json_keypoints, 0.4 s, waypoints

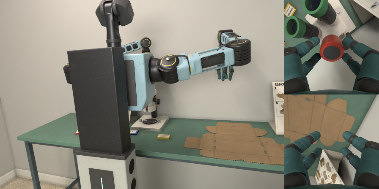R 440 -466 1099, 0 0 -100, 96 27 0, 40, tips 19 -28 131, 19 28 131, -19 28 131, -19 -28 131. L 497 -2 1103, 1 0 -100, 68 73 1, 42, tips 18 29 131, 19 -29 131, -19 -30 131, -19 29 131. Base. Camera -748 -400 1262, 92 33 -20, 32 -94 -7
{"right": {"points": [440.2, -465.9, 1219.0, 411.5, -474.0, 1098.9, 469.1, -457.9, 1099.0], "thumb": [18.7, -28.0, 131.4], "index": [18.6, 27.9, 131.1], "middle": [-18.6, 28.2, 131.2], "ring": [-18.6, -28.3, 131.1]}, "left": {"points": [495.5, -2.4, 1223.4, 518.2, 20.6, 1103.8, 476.0, -24.9, 1103.1], "thumb": [18.5, 28.9, 130.8], "index": [18.6, -29.3, 130.7], "middle": [-18.6, -29.7, 130.6], "ring": [-18.6, 29.2, 131.2]}, "base": [0.0, 0.0, 0.000]}

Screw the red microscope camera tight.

{"right": {"points": [440.2, -466.1, 1218.8, 411.4, -474.2, 1098.8, 469.2, -458.1, 1098.9], "index": [18.6, 27.7, 130.8], "middle": [-18.6, 28.0, 131.6], "ring": [-18.6, -28.1, 131.1]}, "left": {"points": [496.0, -3.0, 1223.7, 491.7, 28.1, 1103.7, 503.1, -33.4, 1103.7], "thumb": [18.5, 28.8, 130.8], "index": [18.6, -29.8, 130.9], "middle": [-18.6, -29.4, 130.6], "ring": [-18.6, 29.0, 131.2]}, "base": [-0.1, 0.0, 0.000]}
